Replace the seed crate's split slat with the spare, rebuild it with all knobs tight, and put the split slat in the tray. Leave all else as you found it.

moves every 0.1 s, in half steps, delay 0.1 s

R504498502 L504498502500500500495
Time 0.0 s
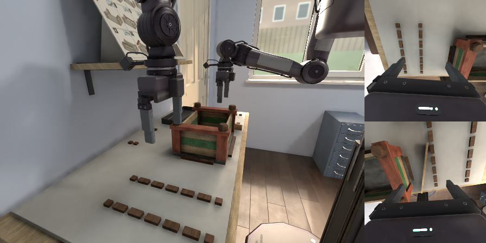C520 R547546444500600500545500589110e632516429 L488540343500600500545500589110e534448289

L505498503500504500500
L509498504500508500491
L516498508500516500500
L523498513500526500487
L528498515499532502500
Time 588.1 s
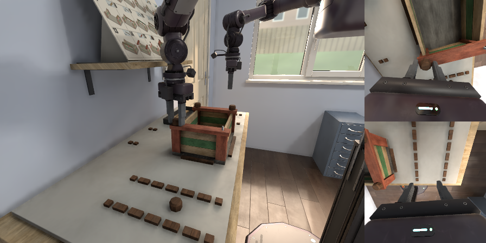C520 R559535462500600500529500596060e615442504 L494550380500600499575499434038e520448319

L503498499500410500500
L503498499500400500500
L502500501500398500500e501514503
L503500499500398500500e500512504
L502498501500398500500e503516503
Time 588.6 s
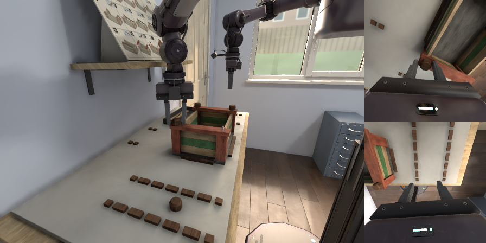C520 R559535462500600500529500596060e615442504 L494550380501600500600499510038e521452317

L503498499500398500500e503516503
L503498499500396500500
L503498499500398500500
L503498499500400500500
L503498499500416500500
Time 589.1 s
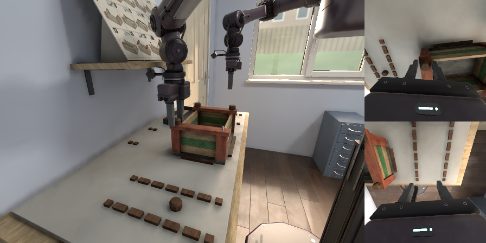C520 R559535462500600500529500596060e615442504 L493550380501600500547499588038e522457316

L503498499500436500500
L503500499500464500500
L503498499500488500500
hold
hold
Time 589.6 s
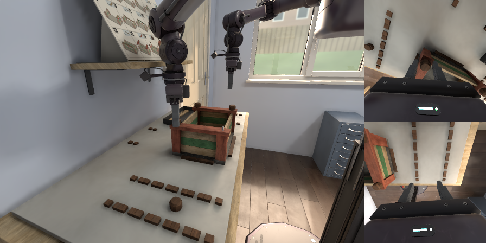C520 R559535462500600500529500596060e615442504 L493550380501600501499499600038e523459315

L503498499499500502462
hold
hold
hold
hold
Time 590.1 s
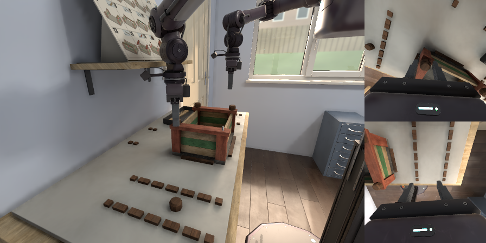C520 R559535462500600500529500596060e615442504 L493549380500600500499500600038e523459315

hold
hold
hold
L503500499500522500500e496492509
L503500499500548500500e494488508
L503500499500572500500e496488509
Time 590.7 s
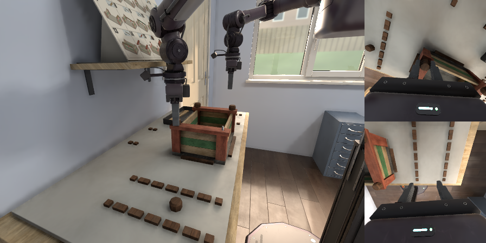C520 R559535462500600500529500596060e615442504 L493549380500600500506500600026e523458316

L503500499500592500500
L503500499500602500500
L503500499500602500500
L503500499500602500500
L501500498500602500500e494482513
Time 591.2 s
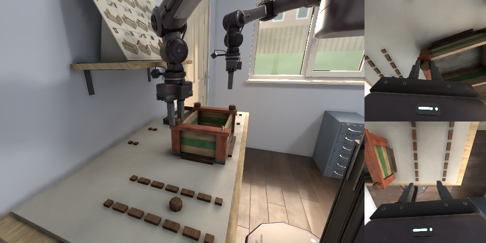C520 R559535462500600500529500596060e615442504 L494549381500600500579500562026e522455316

L501500498500604500500e493480515
L501500498500604500500e494482513
L501500498500602500500
L501500498500598500500
L501500498500580500500
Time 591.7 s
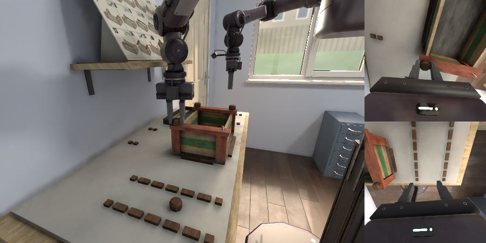C520 R559535462500600500529500596060e615442504 L494550380500600500595500469026e521450318

L499500497500558500500
L499500497500532500500
hold
hold
R501496498 L501500498500500500500
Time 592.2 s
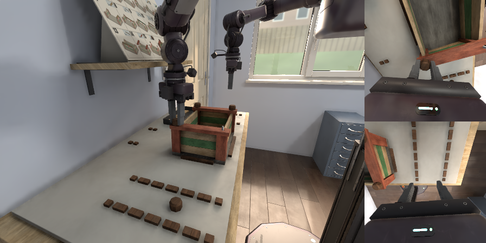C520 R559535462500600500529500596060e615442504 L495550380500600500571500429026e520448318

hold
hold
hold
L501500498500498500515
L501500498500498500512
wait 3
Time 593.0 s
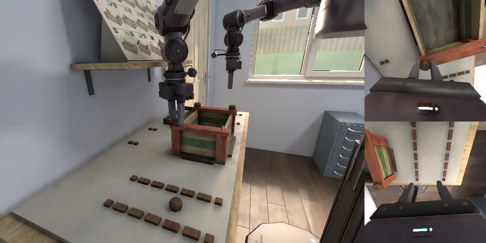C520 R559535462500600500529500596060e615442504 L495550380500600500571500429031e520448318

L503498499
hold
hold
L502500501500498500500
L500500500500482500500
L503500499500460500500
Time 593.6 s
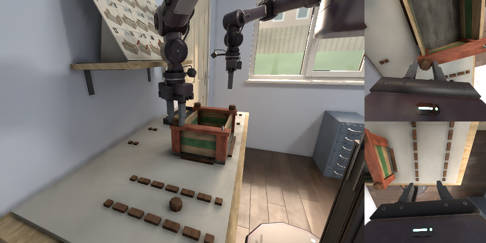C520 R559535462500600500529500596060e615442504 L494550380500600500571500430038e520448318

L503500499500434500500
R503498499 L503498499500410500500
L503498497500400500500
L503498499500398500500e501514503
L503498499500398500500e500512504
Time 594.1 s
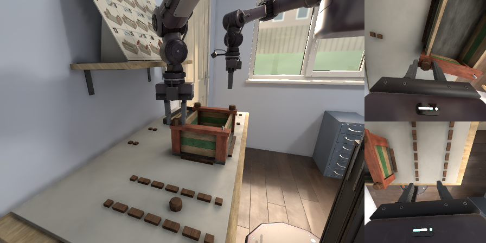C520 R559535462500600500529500596060e615442504 L494550380500600500599500490038e521453317

L502500501500396500500e502516505
L503500499500396500500e502518505
L503498499500398500500e502516505
L501498498500398500500e503516503
L503498499500400500500e502516505
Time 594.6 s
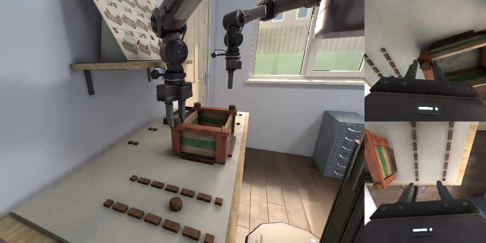C520 R559535462500600500529500596060e615442504 L493550380500600500563500577038e522456316

L503498499500414500500
L502498501500436500500
L503498499500464500500
hold
hold
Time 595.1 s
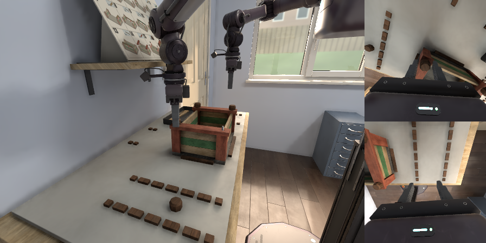C520 R559535462500600500529500596060e615442504 L493550380500600500500500600038e523459316

L503500499500500500462
hold
hold
hold
hold
hold
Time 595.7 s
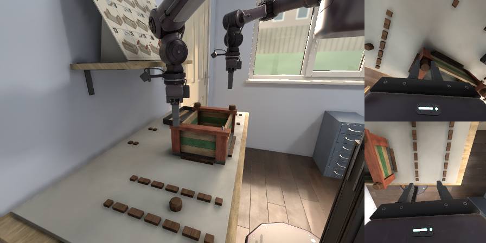C520 R559535462500600500529500596060e615442504 L493550380500600500499500600026e523459316

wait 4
L503496499
hold
hold
L504496500500522500500
L504496502500548500500
L504496502500574500500
L503496499500592500500e493482510
L503496499500600500500
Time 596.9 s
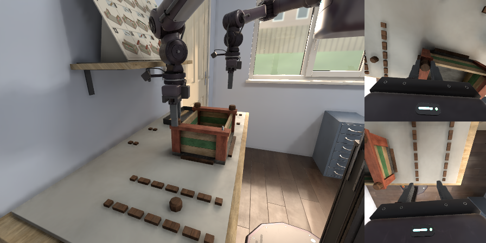C520 R559535462500600500529500596060e615442504 L493550380501600500532499595026e523459316

L503496499500602500500
L503494499500604500500
L503494497500602500500
L502494496500602500500e495480511
L502494496500602500500e494478513
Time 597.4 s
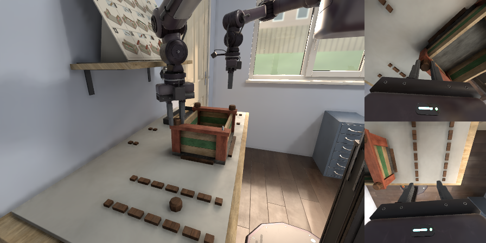C520 R559535462500600500529500596060e615442504 L494550381501600500596499527026e522454317

L501494498500604500500e494480513
L501494498500600500500e494482513
L501494498500580500500
L500494500500558500500
L500494500500530500500
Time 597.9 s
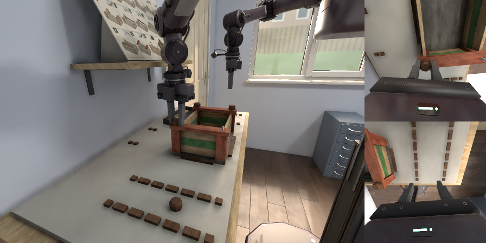C520 R559535462500600500529500596060e615442504 L495550380500600499580499440026e520449318

L498494499500510500500
hold
hold
L503498499500500500500
hold
hold
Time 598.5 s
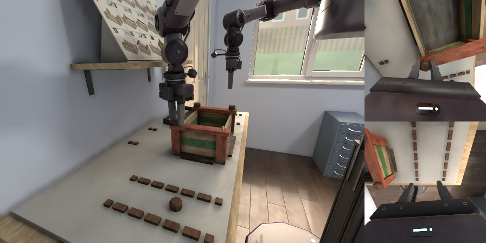C520 R559535462500600500529500596060e615442504 L495550380500600500570500429026e520449318

hold
L503498499500500500515
L503498499500500500512
hold
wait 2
L501498498500498500500
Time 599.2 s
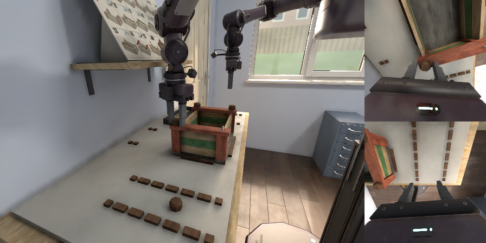C520 R559535462500600500529500596060e615442504 L495550380500600500570500429039e520449318

L500498500500496500500
L500500500500482500500
L503500499500460500500
L503498499500434500500
L503498499500410500500
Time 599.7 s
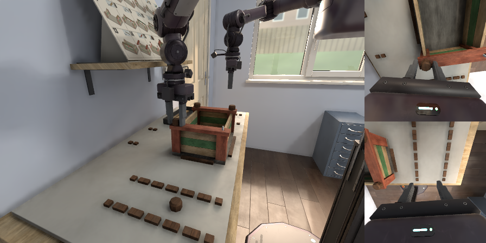C520 R559535462500600500529500596060e615442504 L494550380500600500585499447038e520450318

L503500497500400500500
L503498497500398500500e501514503
L503498499500398500500e500510504
L502498501500398500500
L503498499500398500500
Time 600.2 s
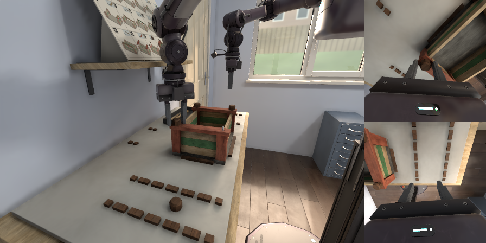C520 R559535462500600500529500596060e615442504 L494550380500600500592499538038e521454317

L503498499500398500500
L502498501500398500500
L503500499500398500500e501512507
L503498499500414500500
L502496501500438500500
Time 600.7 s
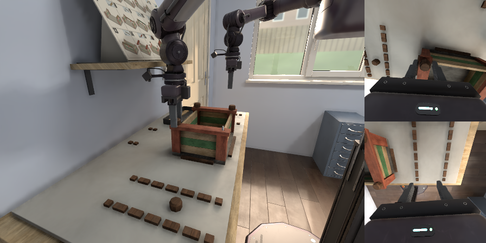C520 R559535462500600500529500596060e615442504 L493550380500600500522500598038e523459316

L503498499500464500500
hold
hold
L503498499500500500462
hold
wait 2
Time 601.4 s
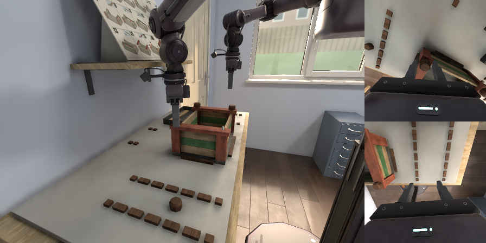C520 R559535462500600500529500596060e615442504 L493550380500600500499500600038e523460316

hold
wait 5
L503496503
hold
hold
L503496503502522501500
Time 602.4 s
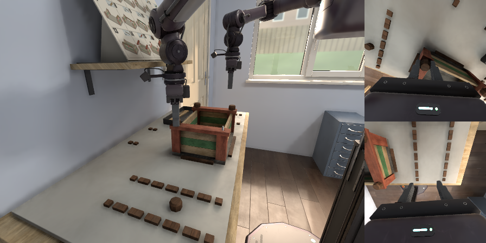C520 R559535462500600500529500596060e615442504 L493550380500600500499500600026e523460316

L503496503502548501500
L503496503502574501500
L504496502502592501500
L504496502502602501500e494480508
L504496502502604501500
